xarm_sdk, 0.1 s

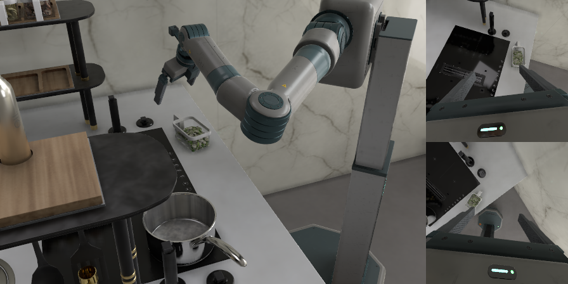R 675 -57 552, 0 0 -100, 0 -100 0, 128. L 494 410 362, 46 -30 -83, -36 -92 14, 128. Camera -174 1532 999, 36 -76 -54, -91 -42 -2
right.set_servo_cartesian([675.3, -57.0, 551.8, 179.9, 0.1, 0.0])
right.set_gripper_position(850)
left.set_servo_cartesian([493.6, 409.9, 362.2, 170.7, -32.4, -16.3])
left.set_gripper_position(850)

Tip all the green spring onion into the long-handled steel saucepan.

right.set_servo_cartesian([675.0, -57.1, 552.1, 179.9, 0.1, 0.1])
left.set_servo_cartesian([499.6, 373.3, 303.1, 169.8, -41.6, -20.7])
